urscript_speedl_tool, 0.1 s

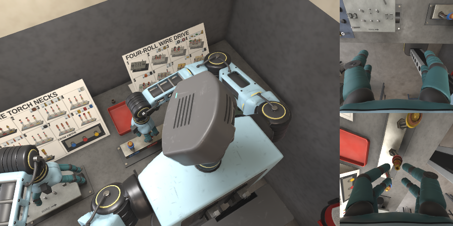R -118 919 437, 0 100 0, 76 0 -65, 23, tips 19 -20 131, 19 20 131, -19 19 131, -19 -19 131. L -346 746 187, 0 100 0, 87 0 49, 112, tips 19 66 131, 19 -66 131, -19 -66 131, -19 66 131. Base. Camera 1079, -2 86 50, 100 2 0

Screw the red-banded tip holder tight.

speedl(in_tool([-0.004, 0.029, -0.003, 0.01, -0.01, -1.58]), a=5) # right
rq_move(203) # right
set_thumb([0.000, 0.000, 0.000]) # right
set_index([0.000, 0.000, 0.000]) # right
set_middle([0.000, 0.000, 0.000]) # right
set_ring([0.000, 0.000, 0.000]) # right
speedl(in_tool([0.000, 0.000, 0.000, 0.00, 0.00, 0.00]), a=5) # left
rq_move(0) # left
set_thumb([0.000, 0.000, 0.000]) # left
set_index([0.000, 0.000, 0.000]) # left
set_middle([0.000, 0.000, 0.000]) # left
set_ring([0.000, 0.000, 0.000]) # left
set_base([0.000, 0.000, 0.00])
